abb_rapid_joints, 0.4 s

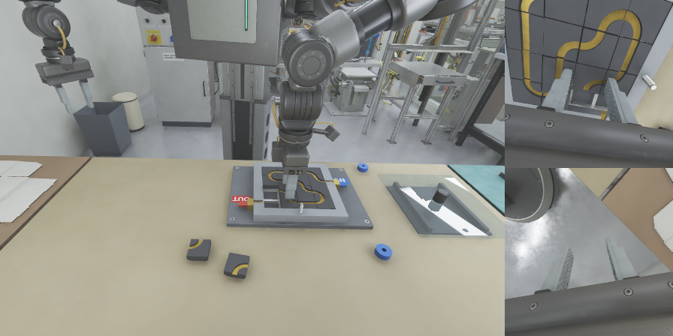R joints 115 51 -125 130 -69 3 -86, 405 -340 994, 0 0 -100, 94 -33 0, 45. L joints 99 38 -125 113 -60 -5 -92, 462 288 896, 0 1 -100, 96 28 0, 45. Torso joints 783. Base. Camera 924 325 1265, -79 -22 -57, -28 96 2
T_ROB_R: MoveAbsJ [115.2,51.0,-124.9,130.1,-68.9,2.7,-85.8], vmax, fine, tool0;
T_ROB_R: g_MoveTo 45.1;
T_ROB_L: MoveAbsJ [99.0,37.8,-125.1,113.1,-60.2,-4.8,-92.0], vmax, fine, tool0;
T_ROB_L: g_MoveTo 45.1;
Set_torso [782.8];
Set_base [0.0,0.0,0.0];

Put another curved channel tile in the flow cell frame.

T_ROB_R: MoveAbsJ [115.2,51.0,-124.9,130.0,-68.9,2.7,-85.9], vmax, fine, tool0;
T_ROB_L: MoveAbsJ [103.4,37.6,-123.2,113.2,-63.2,0.0,-93.0], vmax, fine, tool0;
T_ROB_L: g_MoveTo 49.1;
Set_base [0.1,0.0,0.0];
